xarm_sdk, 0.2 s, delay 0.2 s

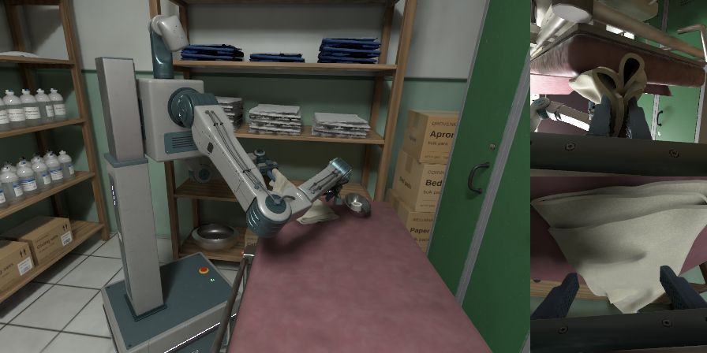R 486 -399 740, 20 58 -79, -95 32 -1, 95. L 584 -30 700, -16 -93 -34, 99 -17 0, 15. Camera -334 -1101 1199, 59 74 -33, 79 -61 2
right.set_servo_cartesian([485.8, -398.7, 740.3, -179.6, 38.0, -108.1])
right.set_gripper_position(731)
left.set_servo_cartesian([583.9, -30.2, 700.1, -179.6, 70.1, 80.6])
left.set_gripper_position(115)

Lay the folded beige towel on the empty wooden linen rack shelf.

right.set_servo_cartesian([471.5, -414.8, 708.8, -179.9, 38.2, -108.5])
left.set_servo_cartesian([584.5, -30.0, 699.5, -179.4, 70.1, 80.7])
left.set_gripper_position(68)
